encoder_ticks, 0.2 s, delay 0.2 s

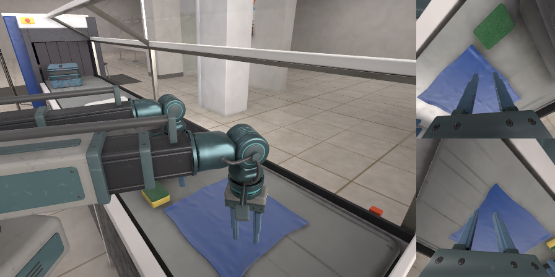R joints 67 47 47 2 -85 -57, 261 -640 99, 6 -6 -100, 18 98 -5, 34. L joints -56 159 159 -1 -85 -24, 465 -444 100, 6 -7 -100, 98 18 5, 34. Torso joints 598. Camera -139 -611 529, 90 13 -42, 13 -99 -1
2807,47,47,2069,1077,1402,34,1409,159,159,2040,1083,1778,34,598

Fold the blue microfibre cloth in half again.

2789,61,60,2064,1064,1229,34,1412,174,175,2040,1066,1577,34,598
